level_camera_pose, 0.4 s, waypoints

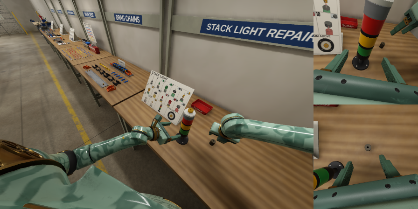R 329 507 293, 22 92 33, 84 -1 -54, 66. L 91 498 328, 80 43 42, 46 -1 -89, 83. Base. Camera 668, 0 68 73, 100 0 0
R582627323522592533584499446066 L523625332580543542546499411083 B500500500

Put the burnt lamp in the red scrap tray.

R588649326524589540587499450066
